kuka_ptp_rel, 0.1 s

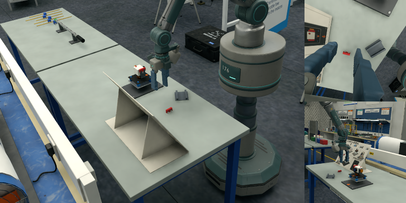R joints 5 39 107 0 34 -98, 558 -50 123, 0 0 -100, -100 -5 0, 48. Torso joints 262. Base. Camera 1262 1044 915, -41 -72 -56, -83 55 -9

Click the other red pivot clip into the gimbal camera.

PTP_REL {A1 -1.11, A2 1.34, A3 -0.22, A4 -0.25, A5 -1.07, A6 0.85}
